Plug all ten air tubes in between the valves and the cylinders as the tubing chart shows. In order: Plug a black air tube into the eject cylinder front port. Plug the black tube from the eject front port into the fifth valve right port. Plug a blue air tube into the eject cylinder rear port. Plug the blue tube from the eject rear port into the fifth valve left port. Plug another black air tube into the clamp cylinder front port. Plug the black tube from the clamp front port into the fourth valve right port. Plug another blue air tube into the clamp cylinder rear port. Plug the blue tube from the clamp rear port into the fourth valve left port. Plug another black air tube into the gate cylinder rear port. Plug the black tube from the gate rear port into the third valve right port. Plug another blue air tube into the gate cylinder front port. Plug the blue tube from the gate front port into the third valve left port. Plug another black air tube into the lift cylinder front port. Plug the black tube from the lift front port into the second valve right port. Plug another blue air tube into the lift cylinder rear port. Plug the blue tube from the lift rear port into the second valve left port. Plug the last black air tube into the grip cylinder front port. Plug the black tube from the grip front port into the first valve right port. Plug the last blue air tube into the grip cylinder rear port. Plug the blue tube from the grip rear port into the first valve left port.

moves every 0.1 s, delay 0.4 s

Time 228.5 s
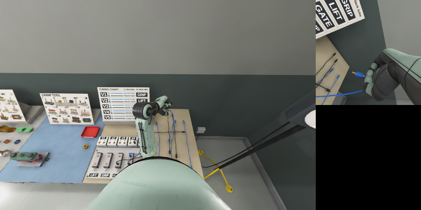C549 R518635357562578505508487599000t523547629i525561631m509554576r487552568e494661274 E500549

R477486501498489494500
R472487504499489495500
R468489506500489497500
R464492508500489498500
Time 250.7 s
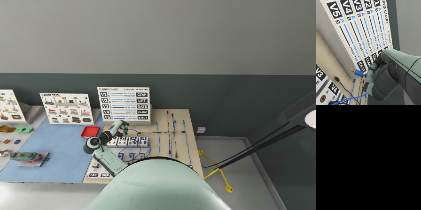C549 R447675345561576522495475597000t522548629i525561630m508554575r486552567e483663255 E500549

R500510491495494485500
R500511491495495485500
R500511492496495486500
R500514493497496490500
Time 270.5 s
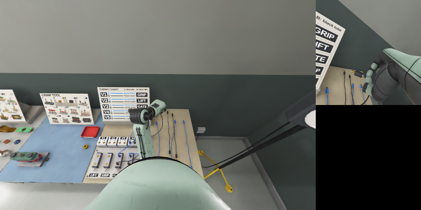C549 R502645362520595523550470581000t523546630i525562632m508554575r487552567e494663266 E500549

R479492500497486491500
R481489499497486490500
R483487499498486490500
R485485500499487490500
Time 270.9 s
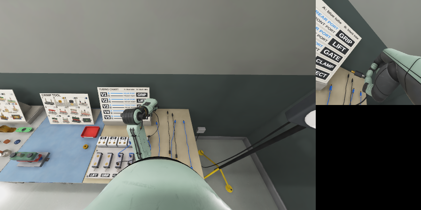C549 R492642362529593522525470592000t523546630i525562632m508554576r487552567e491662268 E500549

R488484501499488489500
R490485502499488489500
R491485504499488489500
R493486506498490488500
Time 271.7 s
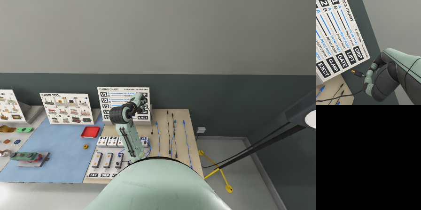C549 R479630363548581533478475594000t523546630i525562632m508554576r487552567e484659274 E500549

R500495508497495491500t502519489i504481486
R500498508497496493500i504482486
R500501508497496494500t501514492i503485490m500500499r500500499
R500502507497497494500t501512493i503487491
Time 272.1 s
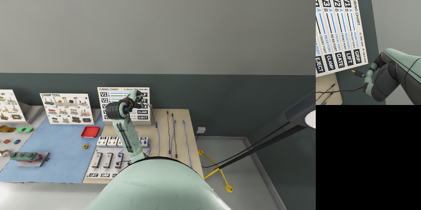C549 R478624367558573537462484591000t523546630i525562632m508554576r487552568e481657279 E500549

R500502506497498495500
R499503504498499497500
R499502503499499498500m500500501
hold
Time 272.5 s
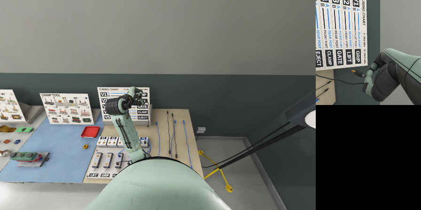C549 R478623371564567538454494589000t523546629i525562632m508554576r487552567e480655283 E500549

hold
hold
hold
Rr500500501
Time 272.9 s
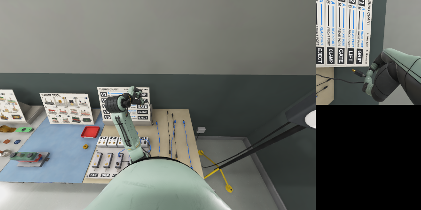C549 R478624373567564537452500588000t523546629i525562632m508554575r487552567e479655284 E500549

hold
hold
hold
R500502497500501500500
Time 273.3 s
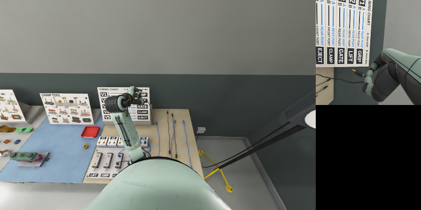C549 R478624373567564537452500588000t523546629i525562632m508554576r487552567e479655284 E500549

R499505492500502501500
R498508485501502502500
R498511479501503502500
R497515474501504502500
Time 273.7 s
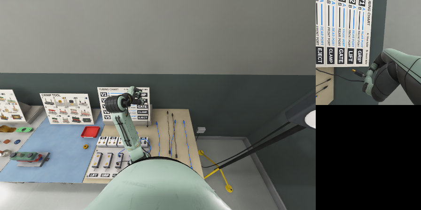C549 R478624373567564537452500588000t523546629i525562632m508554576r487552568e479655284 E500549

R495517470502504502500t501515492i503485490
R496518467502505502500t502517491i504483488
R497519465501505502500t502519489i504481486
R497522463500504502500t503521487i505479484
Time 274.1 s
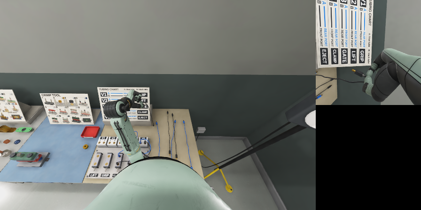C549 R477628367567566535455498589000t523546629i525562632m508554576r487552568e480657278 E500549

R497524463500503501500t503523485i505478482
R497526463500502499500t503524484i505477481
R497528464500502497500
R498531466500501495500
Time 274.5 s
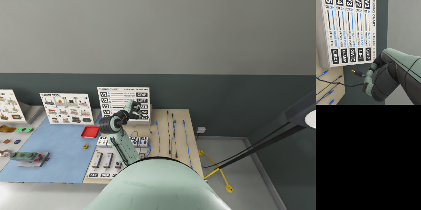C549 R475636352567567533461493592000t523546629i525562632m508554576r487552568e485662263 E500549

R498533468499500493500t503524485i505477482
R498534470499499492500
R498534473500498491500
R498534474501497490500
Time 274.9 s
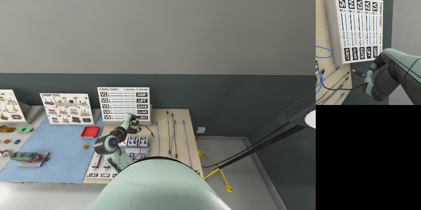C549 R474647336568566532464493593000t523546629i525561631m508554576r487552568e496666247 E500549

R498534476502495490500
R499534479502494490500
R500533483502495491500
R499528489501496494500
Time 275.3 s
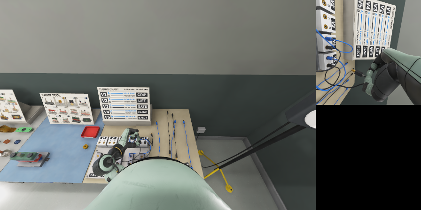C549 R473662322575557534461497592000t523546629i525561632m508554576r487552568e510665237 E500549

R499522494500498497500
R499514498
R500508499
Rt503522486i505478483
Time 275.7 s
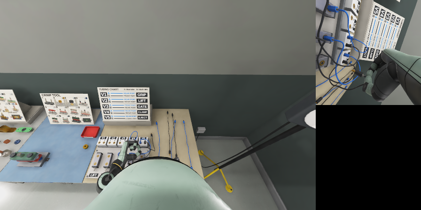C549 R473676313580543542454499589000t523546630i525562632m508554576r487552568e522663235 E500549

R500501500t502518489i504482487m500500499r500500499
Rt501514492i503485490m500501498r500501498
Rt501512493i503487491r500500499
Rm499500500
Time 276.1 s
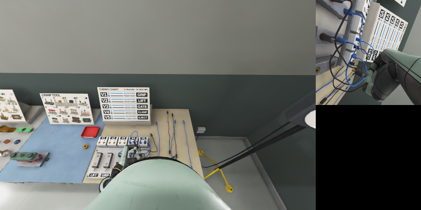C549 R473683311580540544452500588000t523546630i525562632m508554576r487552568e524663236 E500549

Rm500499501
hold
hold
R501506498r500500501
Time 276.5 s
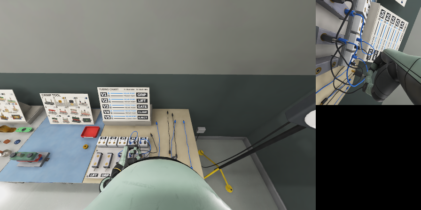C549 R472683311580541543452500588000t523546630i525562632m508555574r487553566e524663236 E500549

R501513496
R501517496
R502518496m500500501
R502518496
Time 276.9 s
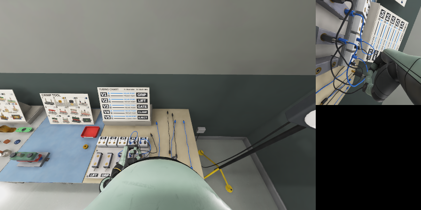C549 R472683311580541543452500588000t523545630i525562632m508554575r487552566e524663236 E500549

R501518496
R501517498t501514492i503486490
R501515499
R500509503t501513493i503487491
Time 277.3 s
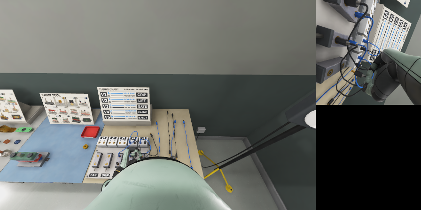C549 R473691309580541543452500588000t523545630i525562632m508554575r487552567e526662236 E500549

R498503509
R498501508
hold
R500502500
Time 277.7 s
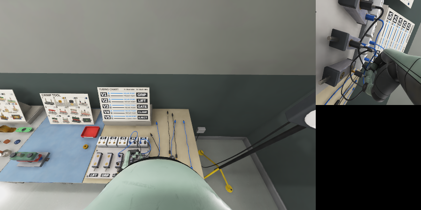C549 R474698309580540543452500588000t523545630i525562632m508554576r487552567e526662236 E500549

R500504500
R500504500500499500500
R500502500
R500502500
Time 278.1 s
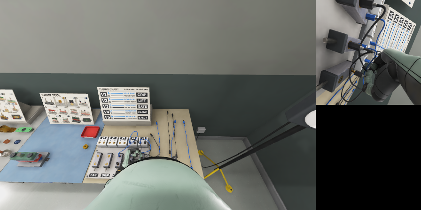C549 R473698311580541543452500588000t523545630i525562632m508554576r487552567e525663235 E500549

R499502500
R498501500t501515491i503485489
R498501500t502518490i504483487
R499502500t502520488i504481485
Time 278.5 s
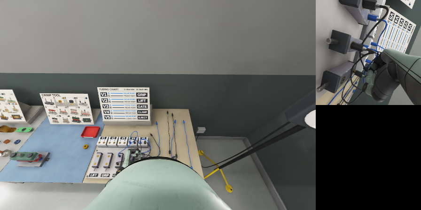C549 R473700311580541544452500588000t523545630i525562632m508554576r487552567e525663235 E500549

Rt503522487i505479484
Rt503524485i505477482
hold
hold
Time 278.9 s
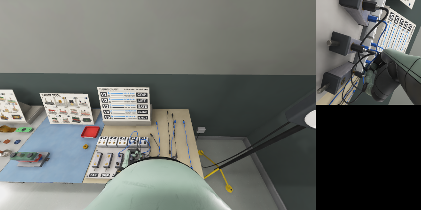C549 R472700311580541544452500588000t523546629i525562632m508554576r487552567e525663236 E500549

hold
R500503500
R500505500
R500508500
R500510500500500500500
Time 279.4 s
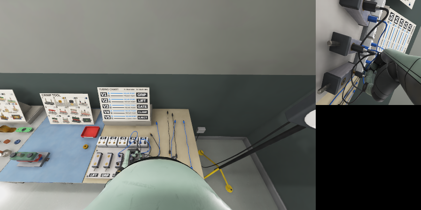C549 R472700311580541544452500588000t523546629i525561631m508554576r487552567e524663236 E500549

R500510500
R500508500
R500504500
R500502500
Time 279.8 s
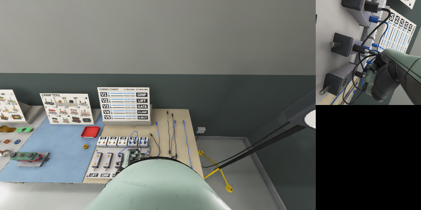C549 R472701311580541544452500588000t523546629i525561631m508554576r487552567e524663236 E500549

R500500500
R501499500
hold
R500500500t503524484
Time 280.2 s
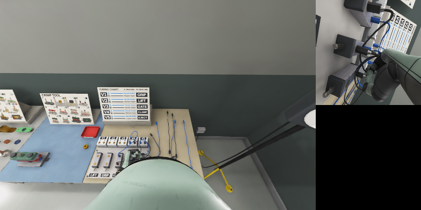C549 R472703311580542544452499588000t523546629i525561631m508554576r487552567e524663236 E500549

hold
hold
R500501500i505478482r500499500
Rt501516489i503486488m500499503r500498503
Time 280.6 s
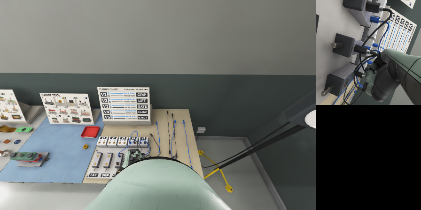C549 R472702311580542544452500588000t523546630i525561631m508554576r487552567e524663236 E500549

Rt500500497i500503496m500499507r500499506
Rt499489501i498516499m500498510r500497510
Rt499487502i498517500m500499509r500497508
Rt499486501i497517501m500498505r500499506
Rt500495499i499510500m500501504r500500503
Ri499506500
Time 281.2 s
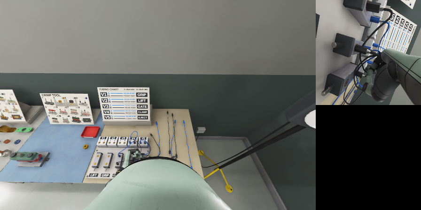C549 R472702311580541544452500588000t523546628i525564630m508553581r487551572e524663236 E500549

hold
Rt500501500i500500501
Ri500498500
R498499499i500497500
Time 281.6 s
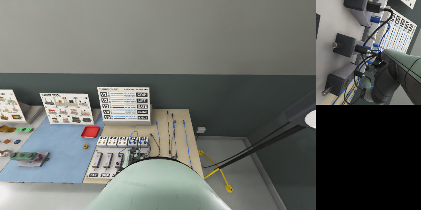C549 R472702311580541544452500588016t522533629i523583630m508552588r487549579e524663236 E500549

R495497498i500497500
R491493495i500497500
R488489494i500497500
R487482493
R488476493500500501500i500499500
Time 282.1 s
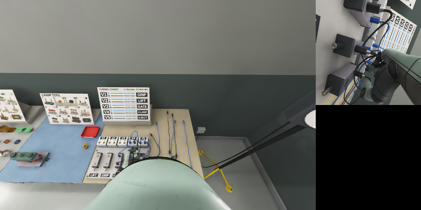C549 R472702311580541544452500588015t522534629i523582630m508553590r487548580e524663236 E500549

R490473495499500505500
R494472497497500509500
R498474499496499512500
R501477501496499515500
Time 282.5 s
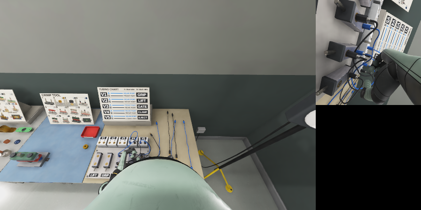C549 R467695308580541544451500587013t522534629i523579630m508553590r487548580e522664238 E500549

R504481504496502515500
R507484508496504515500
R510489515496507514500
R513494520496509512500
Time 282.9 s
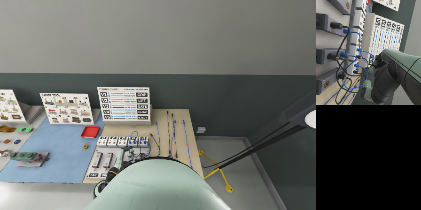C549 R464684307571555543451496587013t522534629i523579630m508553590r487548580e522663238 E500549

R515497523497511512500
R517498524497512512500
R518499525498511513500
R518499527499511513500
